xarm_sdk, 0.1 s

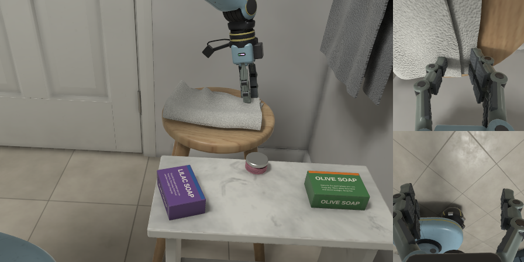R 628 -243 541, -1 0 -100, 0 -100 0, 104. L 103 811 476, 27 -1 -96, -51 84 -16, 32. Camera 645 97 955, -60 58 -56, 68 73 4
right.set_servo_cartesian([628.2, -242.7, 541.2, -179.9, 0.6, 0.1])
right.set_gripper_position(850)
left.set_servo_cartesian([103.0, 810.5, 476.3, -170.7, 13.0, -146.5])
left.set_gripper_position(265)

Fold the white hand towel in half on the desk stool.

right.set_servo_cartesian([628.2, -242.6, 541.3, -179.9, 0.6, 0.1])
left.set_servo_cartesian([102.9, 809.7, 474.9, -170.5, 13.0, -146.5])
